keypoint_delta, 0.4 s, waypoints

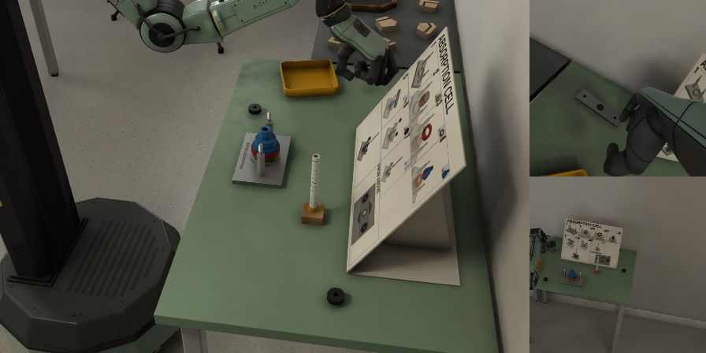R 218 788 1233, -1 100 0, 90 1 -44, 29, tips 21 22 135, 22 89 132, 8 52 90, -14 48 80. Camera 851, -1 66 76, 100 1 0

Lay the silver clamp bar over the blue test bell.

R581532514498500501507499498t501499495i500501500m500500500r500500500
